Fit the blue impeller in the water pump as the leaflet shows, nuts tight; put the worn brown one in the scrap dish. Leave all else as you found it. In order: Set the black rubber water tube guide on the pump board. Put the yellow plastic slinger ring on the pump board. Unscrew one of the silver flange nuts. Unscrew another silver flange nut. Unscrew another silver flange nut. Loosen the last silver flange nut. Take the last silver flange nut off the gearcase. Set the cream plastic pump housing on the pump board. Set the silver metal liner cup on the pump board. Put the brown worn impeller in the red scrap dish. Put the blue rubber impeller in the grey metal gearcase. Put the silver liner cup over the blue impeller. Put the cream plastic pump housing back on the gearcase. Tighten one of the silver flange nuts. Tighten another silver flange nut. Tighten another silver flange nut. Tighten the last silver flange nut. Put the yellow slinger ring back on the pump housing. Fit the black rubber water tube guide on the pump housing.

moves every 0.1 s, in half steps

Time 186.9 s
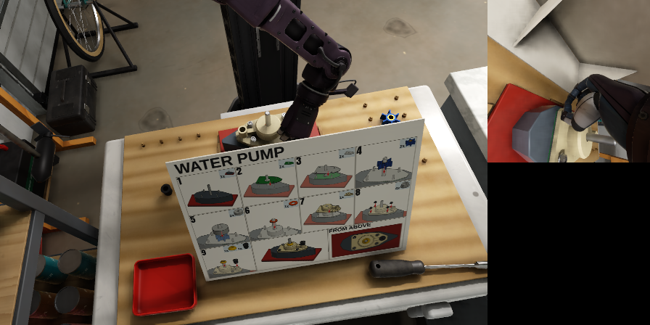C562 R508665347464593510474500403000t516535590i516543592m506538554r492536549l482534544e483576373

R494498527t499501499r500499502l501499502e504490504
R496502528t499502498i501495497l500500501
R496502530m500500499r499500499l500501499
R496502530i501493497m500501498
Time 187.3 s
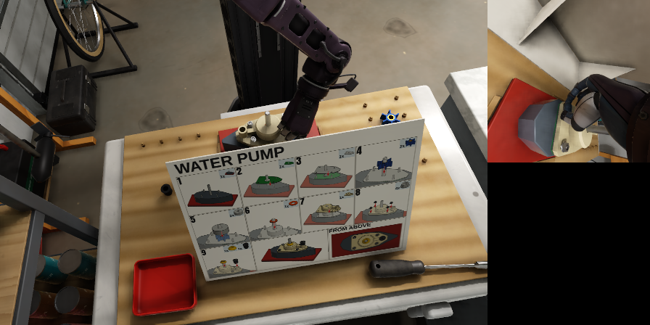C562 R509665351464593510474500403000t516535589i517544591m506537555r492535549l482534545e484574374

R498502528i500494497r500500498
R502500522t500503499i500495498m500501498r500501498l500500499
R513500507t501504499l500500499
R525502492t501505499i500495498
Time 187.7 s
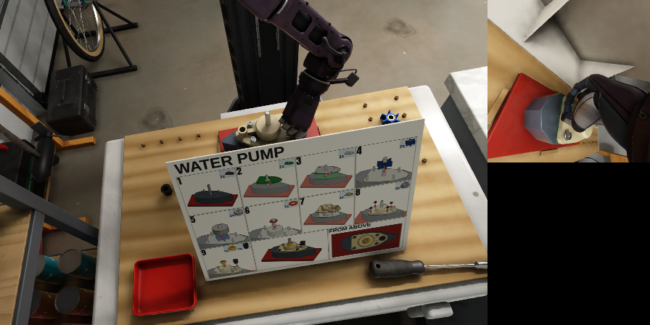C562 R510665354464593510474500403000t515534589i517542591m506538553r492536547l482535543e485574374

R526502470
R511500455i500495497
R487498463t501503498i501496497m500500499
R469498486t500501499i500498498m500500501r500500501l500500501
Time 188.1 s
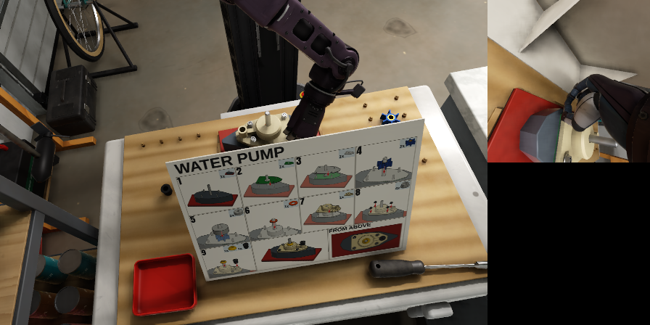C562 R511665346464593510474501403000t515534590i517542592m506538553r492536547l482535543e486577374

R471498510t500501499m500499502r500499502
R484498523m500499503l501499502
R496498526m500499503r500499502l501499502
R496500528t499503499i501495498m500500501e506492504
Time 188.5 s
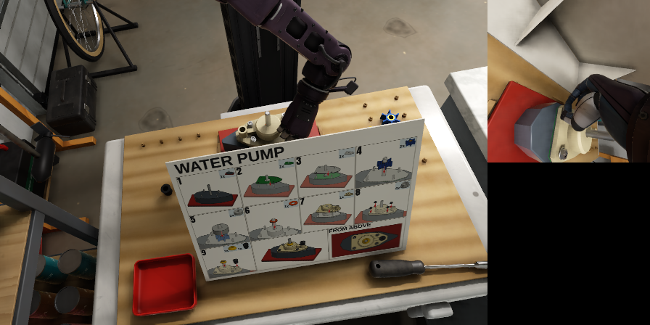C562 R509665349464593510474500403000t516535589i516544591m506537556r492535549l482534545e483575374

R496500530t499502499m500500499r500500499l500500499
R496502530i501494497r500501498
R496502532m500500498
R500502526t500503499m500501498l500501499
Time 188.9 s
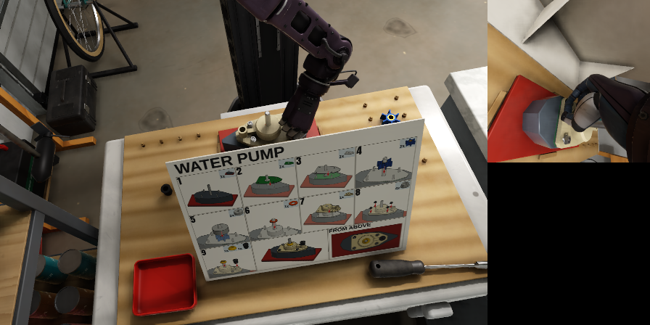C562 R510665353464593510475500403000t515534589i516543591m506537554r492536548l482534544e484574374

R507502520r500501499l500501499
R521504514t501504499
R525506510
R520502504i501495497
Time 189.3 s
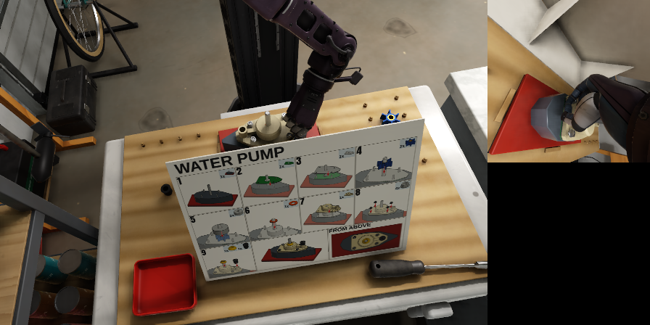C562 R512665355464593510474500403000t515534589i516543591m506538553r492536547l482535543e487575375

Ri501496498r500500499
Rt500501500i501498499m500500501r500499501l501500501
Rm500499502r500499502l501499502
Rm500499503
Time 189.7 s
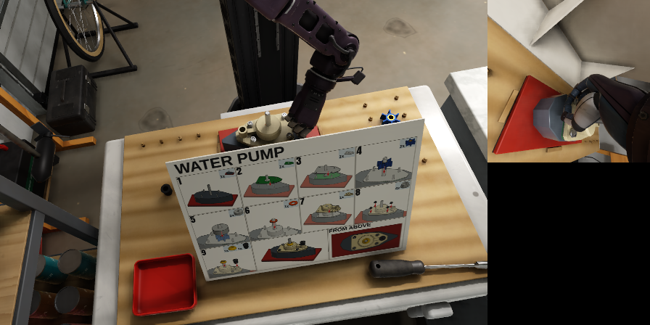C562 R513665355464593510474500403000t515534590i517543592m506537554r492535549l482534544e488575375

Rt500501499r500499502l500499502
R502498498m500500502
R503498480
R501498464r500500501
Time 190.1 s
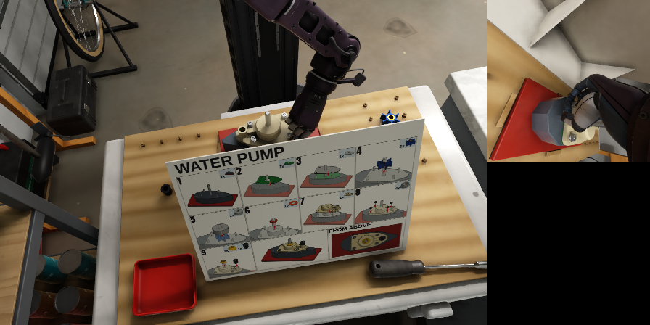C562 R513665353464593510474500403000t514534589i517543592m506537557r492535550l482534546e488575374

R497498456
R487500461
R475500482
R468500502e478488500
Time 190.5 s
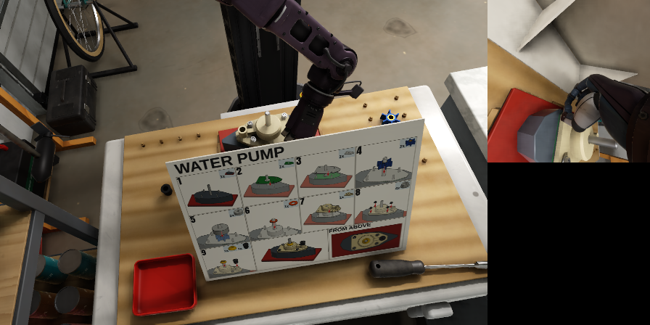C562 R510665347464593510474501403000t514534589i517543592m506537557r492535551l482534546e485577373

R477498518
R490496523
R496498526t499502499i500496497
R496500528t499502499m500500499r500500499l500500499
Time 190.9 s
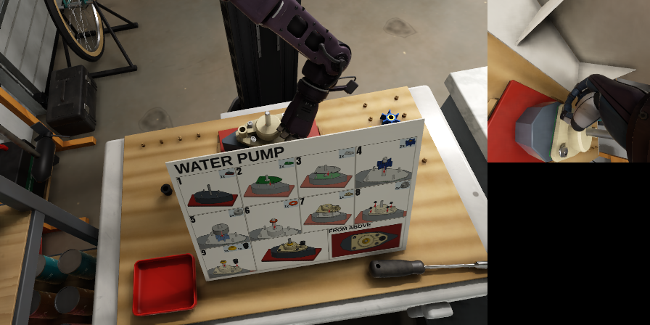C562 R509665349464593510474500403000t516535589i516544591m506537557r492535551l482534546e483574374

R496500530t498500500i500497498m500500498r500501498l500501498
R496500530t499503499i501493497l500501499
R498500530m500500498r500501498l500501499
R505500520l500500499
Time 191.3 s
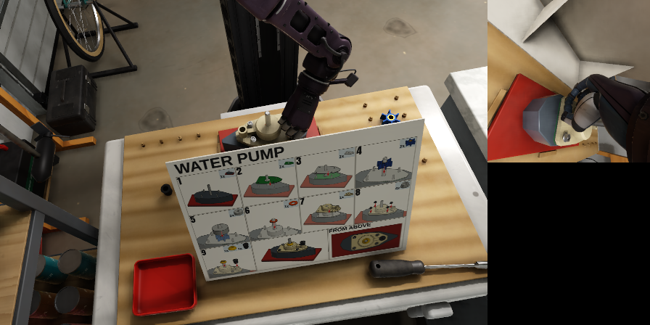C562 R509664354464593510475500403000t514534589i517542591m506537554r492536548l482535544e484574374

R520502499t501504499m500501498r499500498l500500499
R526504478
R519502460
R501498458
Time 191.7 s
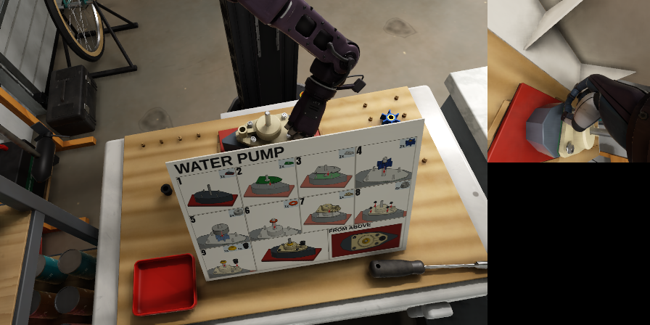C562 R513665349464593510474501403000t514534590i517542591m506538553r491536547l481535543e487576374

R478498476l500501499
R468498498t500501500i499498499m500499501r500500501l501500500
R475498518m500499502r500500502l501499501e486488501
R490498523t500501499i500498498m500499503r500499503l501499502
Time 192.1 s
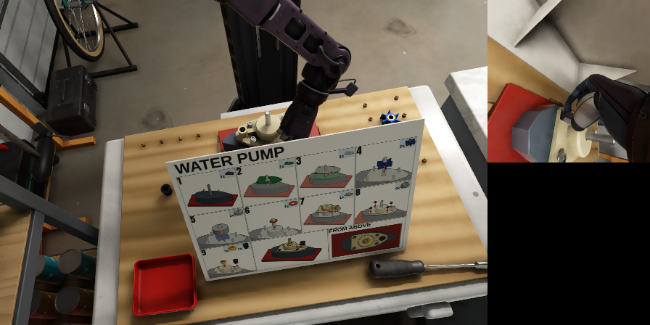C562 R508665348464593510474500403000t516535590i516543592m506537554r491536548l482534544e483575374

R496500528t499502498i501496497l501499502
R496500530t499502498m500500501r501500500l500500501
R496500530m500501499r500501498l500501499
R496502528i501495498m500501498
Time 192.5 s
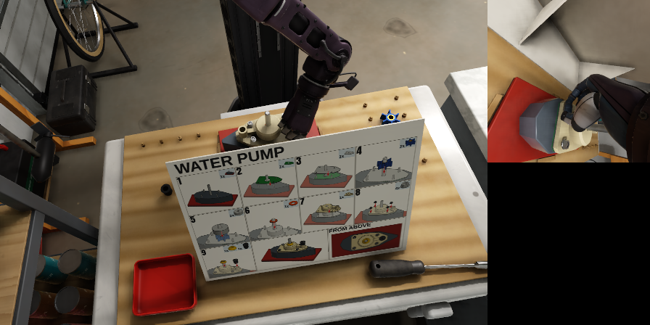C562 R509665352464593510475500403000t515534589i516543591m506537555r492536549l482534544e484574374

R498502526t500503499
R505500518m500500498l500500499
R518502499t500504499i500495498r500500499l500500499
R527502480
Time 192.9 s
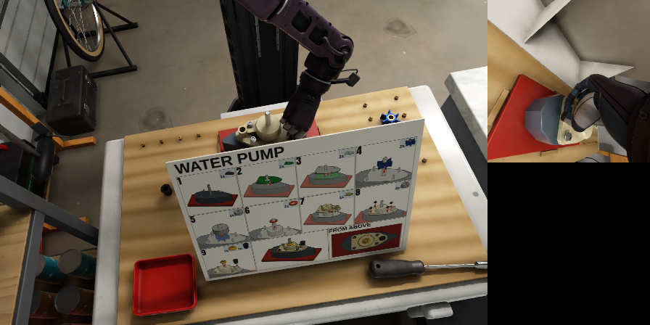C562 R511665353464593510474500403000t515534589i517542591m506538553r491536547l481535543e485575374

R519500460
R501498458i501495497
R478498476t501502500i501497499
R468498498t501501500i501498499m500500502r500500501l501500501e480490499
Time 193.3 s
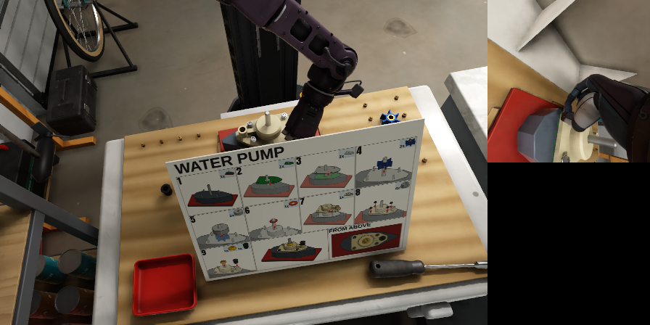C562 R510665347464593510474501403000t514534590i517542592m506538553r491536547l481535543e484577374

R477498518m500499503r500499502l501499502
R492498523t500501499i500498498m500499503r500499503
R496500526t499502499i500496497m500499502l500499502
R496500528t499502499m499500500r500501500l500501500
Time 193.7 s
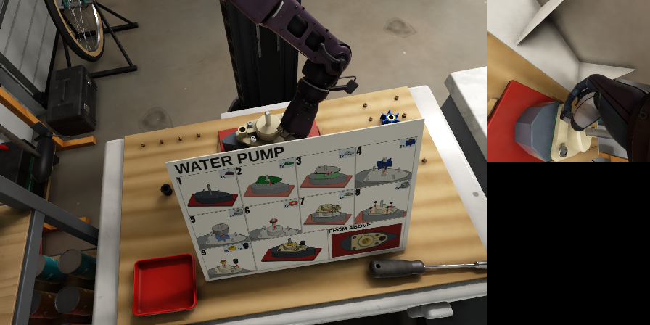C562 R509665350464593510474500403000t516535589i517544591m506537556r492535550l482534545e483574374

R496500530t498500500i500497499m500501499r500501499l500501499
R496502530t499503499i501493497
R500502528i501493497m500501498r500500499
R505500518i500495497r500500498l500500499
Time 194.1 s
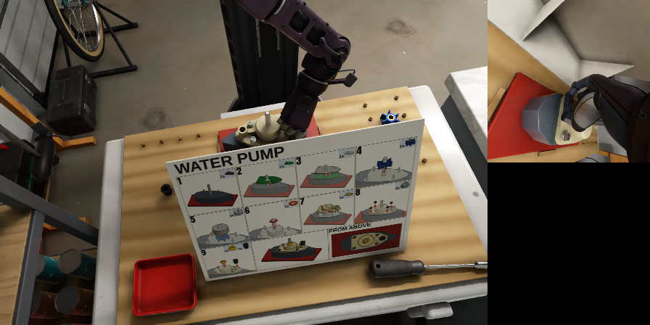C562 R509665354464593510474500403000t515534590i519542591m506538554r492536549l482535544e484574374

R524500496
R532500478t501505498i498496497m500500499r500501499
R521500460
R499498458
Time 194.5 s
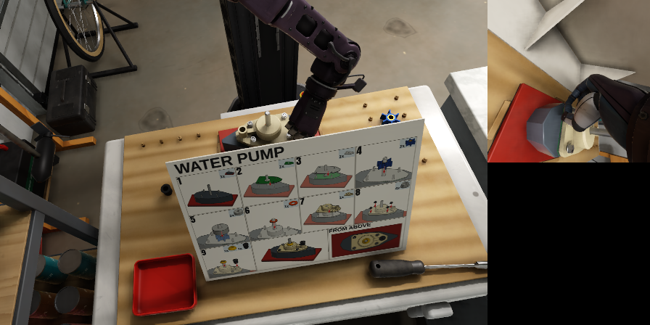C562 R513665349463593510474501403000t514534590i516542591m505538553r492536547l482535543e487576374

R476498474t501503499r500500499
R468500498t501501500i501498499m500500501r500499500
R477498518m500499502r500499502l501499501e488488501
R492498525m500499503l501499502
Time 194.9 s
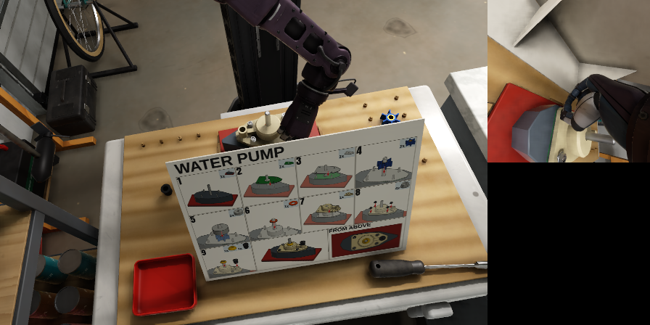C562 R509665348464593510474500403000t516535589i517543592m505537554r492535548l482534544e483575374

R496500528t499502499i501496498r500499503
R496502528t499502498i501495497m500500501r499500500
R496500526t499503498i500495497m500501498r500501499l500501499
R498502528i500493496r500501498
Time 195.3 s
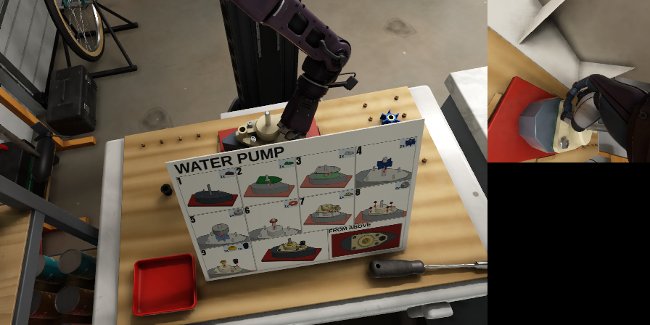C562 R509665352464593510475500403000t515534589i518543591m505537555r491536549l482534544e483574374

R502502524i499495498r500501498
R507500520m500500499l500501499
R523498512t500505499m500500499
R529500510i499495497l500500499
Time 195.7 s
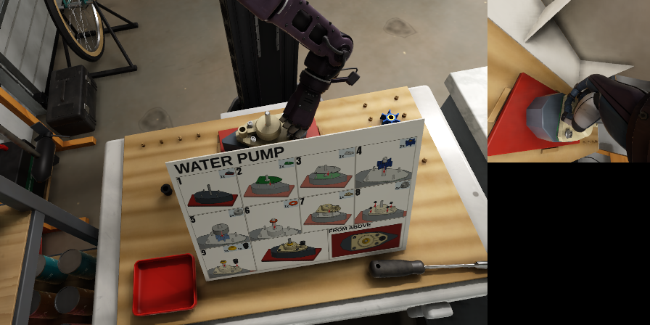C562 R511665355464593510474500403000t514534590i517542591m505538553r491536547l482535543e485575374

R525500508
hold
R504498504t501502499i501497498
Rt501501499i501498498m500500502r500499501l501499501
Rm500499503r500499502l501499502
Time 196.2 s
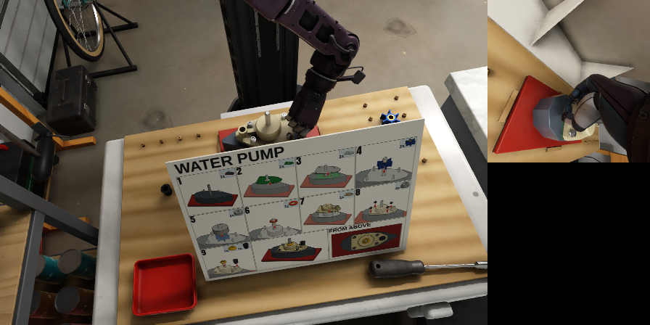C562 R513665355464593510474500403000t514534590i516542592m505538553r491536547l482535543e488575375

Rm500499503l501499503
Rm500499502r500500502
R504488502t500501500i500498499
R508474499m500500501r500500501
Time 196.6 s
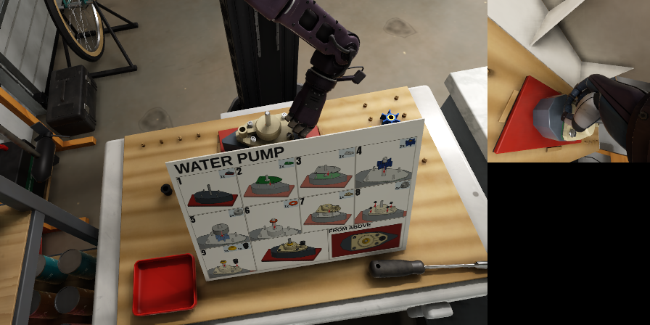C562 R513664355464593510474500403000t514534590i517543591m505537556r492535550l482534546e488575375

R508472499
R504484502
hold
hold
hold
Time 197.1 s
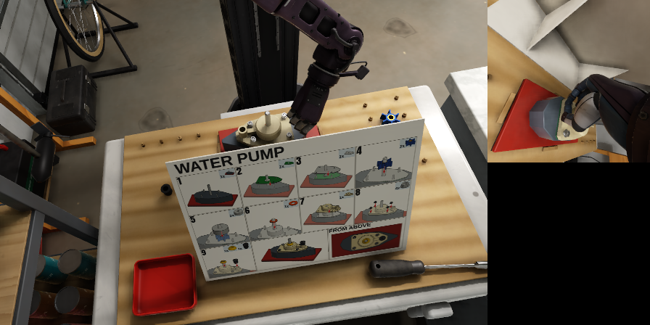C562 R514661355464593510474500403000t514534590i517543592m505537557r492535550l482534546e487573375

Rt501499501i500501501m500500502
Rt501491509i498513511m499498512r500499501
Rt499474515i499531515m499513536r500500502l500500501
Rt499463512i502541510m499541545l500499502
Rt499466506i502531503m500552535r500500502l500499502
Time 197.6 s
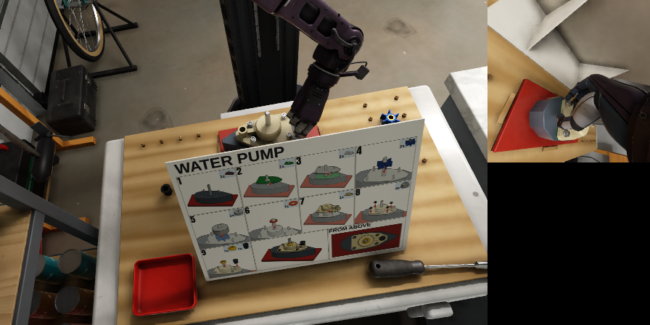C562 R514661355464593510474500403033t514512604i515571607m504545591r492535552l482533547e487573375

Ri504517499m501543515l500499502
Rt499489498i503506499r500500502
Ri503503499m501508499l500500501
Rl500500501
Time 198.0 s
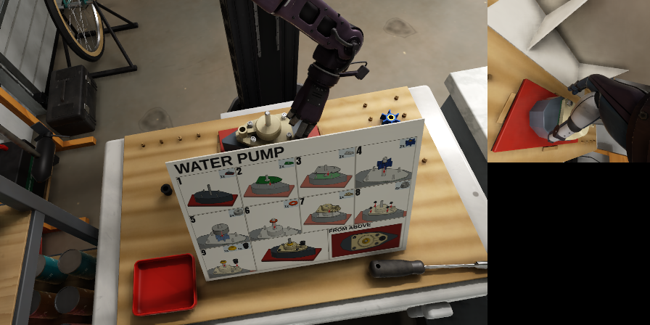C562 R514661355464593510474500403080t513490603i520587605m505588606r492535554l482533549e487573375

Rt499501501i501500500m500500499r500499502l500500501
R494490502500492496500t500509501i500495500m500495500e492478507
R482478503499480488500i500495500m500494500r500499501e465458509
R470468504501470484500t500505501i500497500m500494501e434452509
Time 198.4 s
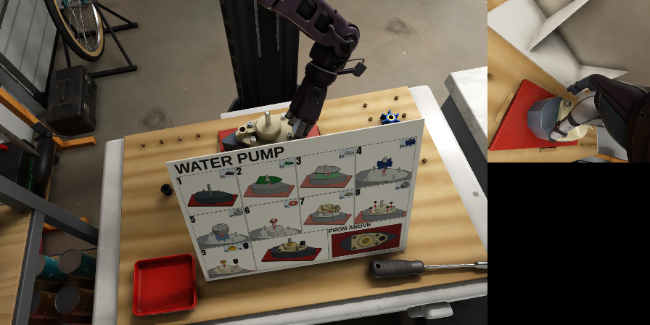C562 R513660355466594508480501402076t513495604i520582607m505585605r492534556l482532550e485569376

R466466504503468482500i500501499m500495501e414460506
R466468504503468482500i500503498m500496500e400474505
R468468504503468480500i500506498e384490507
R470468504503466480500t500501499i500508498e374506509
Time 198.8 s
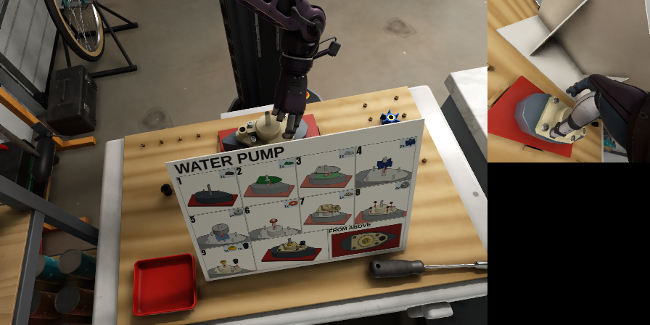C562 R507653355477597503502504400070t513497605i520579607m505580605r492534556l482532550e466564377

R468466504503466480500t500506501i500504499m500497500e369516518
R468466504501466480500t501524501i500492501m500488499r500500498l501501499e368524526
R468468504501468482500t500500499i500498499m500501500r499500500l501500501e370534534
R468468502501468482500t500495499i500500499r500500501e375546541
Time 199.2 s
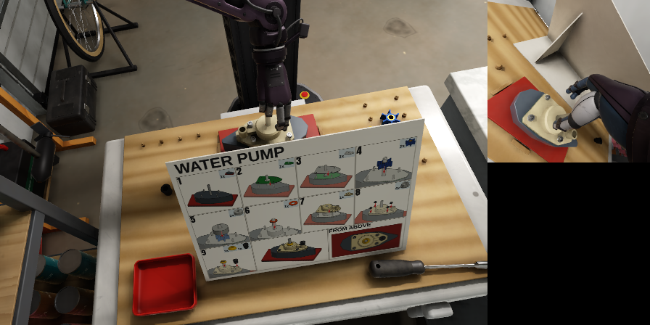C562 R501647356490599500525503403052t513511606i520577607m505573605r492534555l482533549e441568382

R468468502503468482500t499490499i500503499m500507501r500500501l500500501e379552549
R476476502501474484500t500494499i500500499m500503500e411542543
Re454524523
R500496502
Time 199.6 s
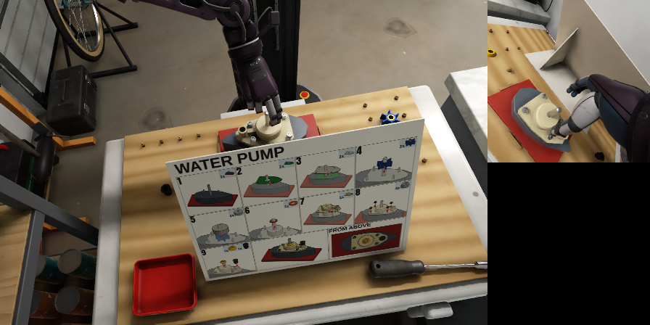C562 R496643356500600500541500409068t513499605i520580605m505580605r492534556l482533550e424575389

hold
hold
R500532500e497528492
R500564500e497556484
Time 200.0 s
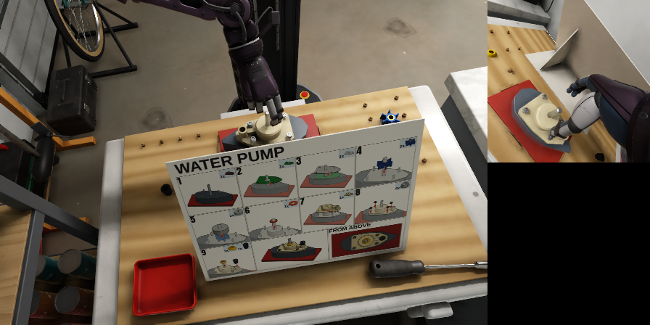C562 R497644356500600500541500409069t513498604i520580605m505580605r492534556l482533550e424577389

R500582500502500500500e499572482
R500576500e497568488
R500562502e499556492
R502544502e496544496
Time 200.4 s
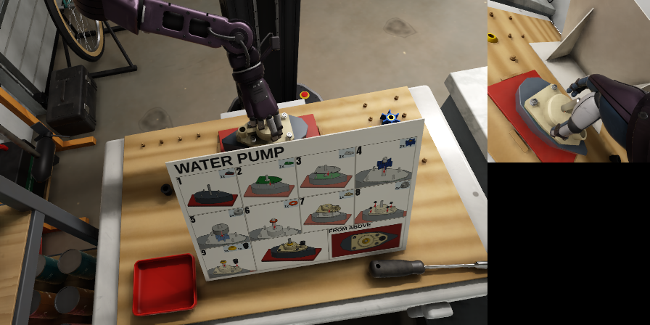C562 R496659356500600501541501409069t513498604i520580605m505580605r492534556l482533550e424589386

R502524502
hold
hold
hold
Rt500506500i500493500m500494500
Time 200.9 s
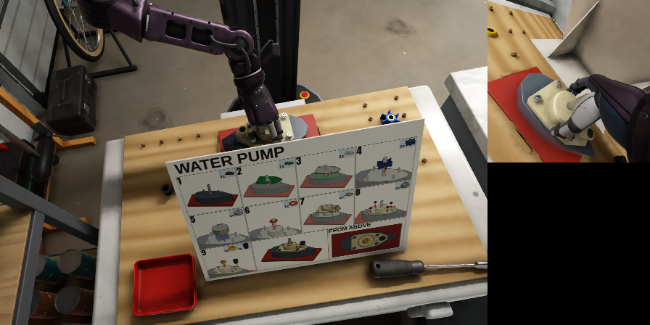C562 R496662356500600501541500409069t513498604i520580605m505580605r492534556l482533550e424592385

Rm500489500
Rt500506500m500494500
Rt500506500i500495500m500495500
Rt500502500i500498500m500499500
Rt500514500i500493500m500493499r500500499l500500499
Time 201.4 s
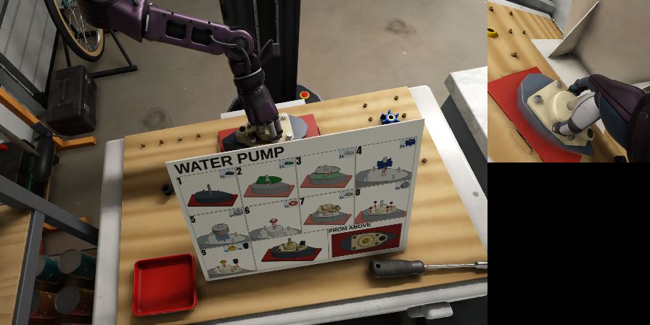C562 R496662356500600501541500409055t513504604i520572605m505572605r492534556l482533550e424592385

Rt501526497i499487499m500487497r500500497l500500498
Rt502535493i499482498m500483496l501500498
Rl501500498
R500496504t502535492i499482498m499482496r500500498l501501498
R500492504r500500498
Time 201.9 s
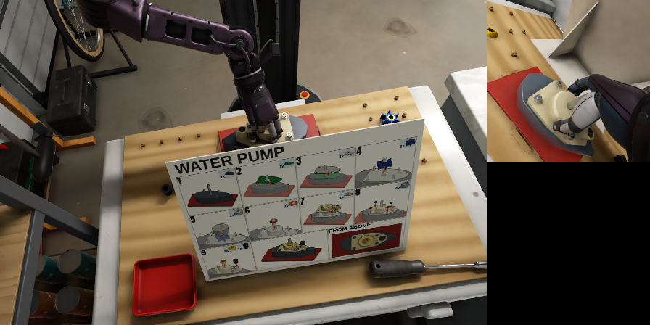C562 R496662356500600501541501409052t513507605i520571605m505572605r492534552l483533547e424592386

R500488504t502532493i498483498m499483496r500500498l500500498
R502486504t501524497i498487499m500487498r500500498l500500498
R502486504t500517499i499490500m500490499r500500498
R500486502t500512499i499492500m501492499r500500498l500500498
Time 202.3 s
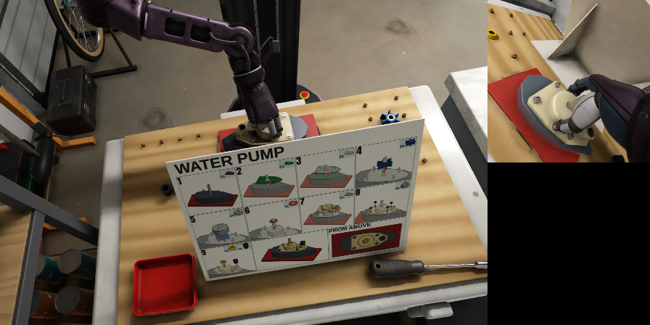C562 R496660356500600501541501409053t513506605i520572605m505572606r492534550l482534545e424592386

R500482502t500509499i500493500m500494499r500500498
R502480500t500512499i499492499m500491498r500501498l500501499
Rt500523497i499486499m500486497r500501499
Rt501534493i498481498m500481496
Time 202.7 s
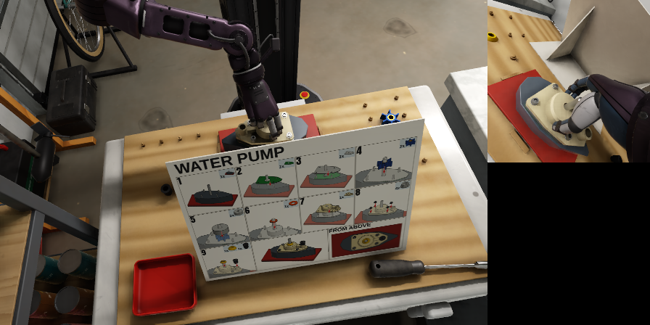C562 R497658355500600501541501409053t513506604i521571605m506571605r492534548l482535544e423591386

Rt502535493r500501499
Rt502536492i498482497l500501499
hold
R500496504t501534493i498483498m500484496r499501499
R500500506t501531494i498485498m500485496
R498502506t500526496i498487498m500488497
R498504506t500519498i498490499m500491498
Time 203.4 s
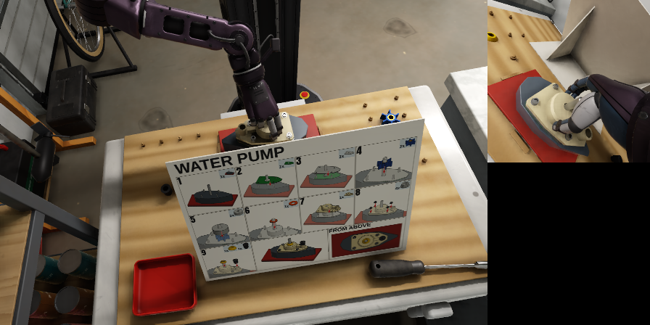C562 R496659356500600501541500409052t513506605i520571605m506571605r491536547l482536543e423591386

R500506504t500514499i499492500m500493499
R500506504t500511499i499494499m500494499
Ri499493500m500493499
R502502502t501519498i499489499m500489498r500500501l500499501
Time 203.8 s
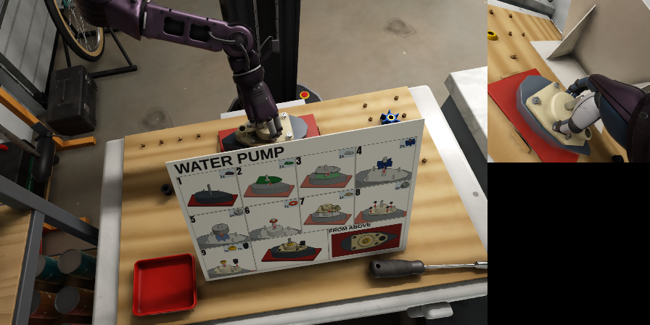C562 R496660356500600500541500409054t513506604i520572605m505572605r491536547l482536543e423592386

R502502502t502530495i498483499m500483497
Rt502535493i498481498m500481496
Rt502535492l501500500
Rt502535493r500501499
